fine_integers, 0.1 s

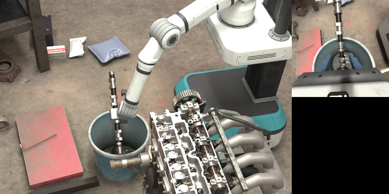R 595 99 333, 6 -57 -82, -100 0 -8, 56. Camera 846 1574 2031, -17 -67 -72, -98 22 3
59510,9862,33300,18709,-19214,6691,5618

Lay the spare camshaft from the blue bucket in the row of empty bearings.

59518,9863,31371,18711,-19214,6692,5618
